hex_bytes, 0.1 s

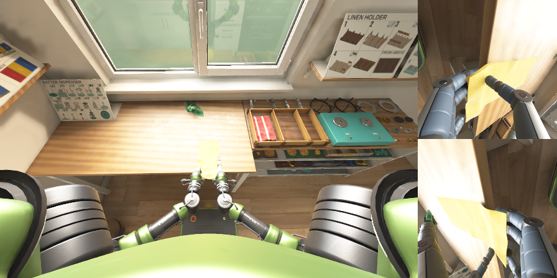R 51 841 272, -12 81 58, -7 57 -82, 102, tips 0 -97 132, 12 21 146, -12 21 146. L -52 840 275, 13 81 58, -7 -57 82, 7, tips 0 5 143, 12 -20 146, -12 -19 146. Base. Head 0 58. Camera 1645, 0 85 53, 100 0 0

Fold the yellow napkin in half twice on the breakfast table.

80080080080080080042480087B8558007E880C8007E880C800800800800800800F76800800800800800800800800800800800800800800
